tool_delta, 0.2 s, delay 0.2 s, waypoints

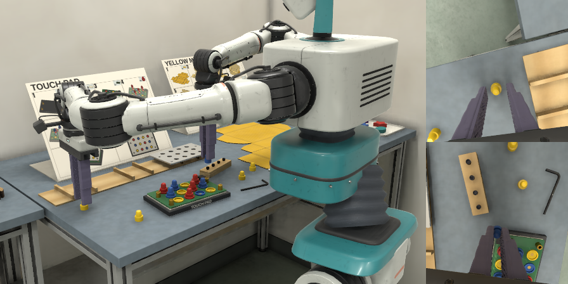R -14 447 1294, 0 100 0, 61 0 -79, 12. L -324 500 1120, 0 100 0, -61 0 79, 34. Base. Camera 1354, 0 30 95, 100 0 0

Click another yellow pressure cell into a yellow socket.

R449548498501499500488 L500500505499500499500 B500500500
